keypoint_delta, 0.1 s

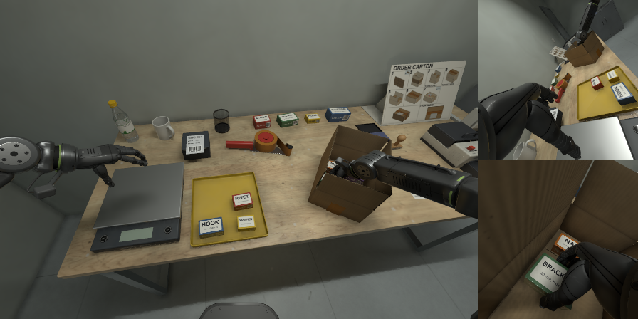R 368 614 433, -33 94 -8, 42 22 88, 67, tips 12 0 104, 17 79 105, 4 82 105, -11 78 102, -23 79 90. L -301 405 307, 21 97 15, -79 26 -56, 81, tips 12 10 103, 18 -89 104, 3 -90 105, -10 -90 102, -23 -88 86. Base. Head 0 49. Camera 1537, 0 75 66, 100 0 0

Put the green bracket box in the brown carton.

R499478500502500504498499496t500500500i500500500m500497500r500501500l500500500 L500500500t500500500i500500500m500500500r500501501l500500500 B500500500 E500500
